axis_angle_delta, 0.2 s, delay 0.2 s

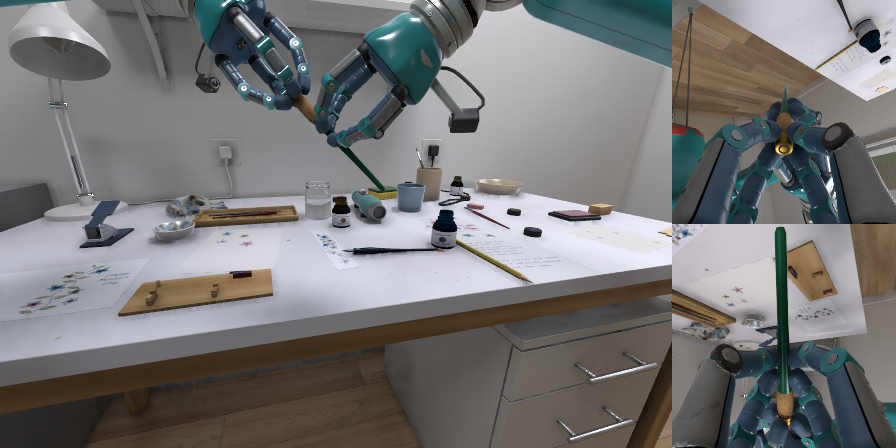R 500 48 950, 12 72 -68, -62 59 52, 12, tips 0 -12 121, 12 0 122, 0 13 122, -12 0 123. L 506 96 993, -11 -69 -71, 94 16 -30, 11, tips 0 12 123, 13 0 123, 0 -12 124, -12 0 124. Base. Head 6 17. Camera 172 10 941, 95 10 -29, 11 -99 0

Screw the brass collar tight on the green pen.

right position: 0.0 0.0 0.0; gripper: 0.1; thumb: -0.1 1.1 -0.6; index: -1.7 0.4 -1.0; middle: -0.2 -1.9 -1.2; ring: 1.9 0.4 -1.1
left position: 0.0 0.0 0.0; rotation: 0.06 -0.47 -0.88 0.1; gripper: 0.0; thumb: 0.0 -0.9 -0.6; index: -1.5 0.0 -0.9; middle: 0.0 1.5 -0.9; ring: 1.6 0.0 -1.0
base: 0.0 0.0 0.0
head: -0.1 0.0
